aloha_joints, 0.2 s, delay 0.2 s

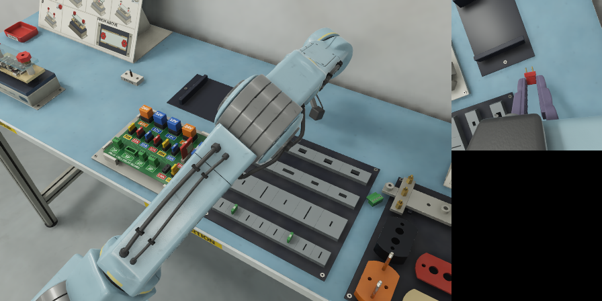R joints 26 51 33 69 -9 73 -110, 704 -3 65, 11 56 -82, 98 -18 1, 15. Torso joints 425. Camera 12 -327 703, 55 39 -74, 53 -84 -5
[0.462, 0.893, 0.579, 1.196, -0.163, 1.270, -1.923, 0.20, 0.425]

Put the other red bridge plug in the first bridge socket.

[0.260, 0.543, 0.410, 1.507, -0.415, 1.227, -1.661, 0.00, 0.425]
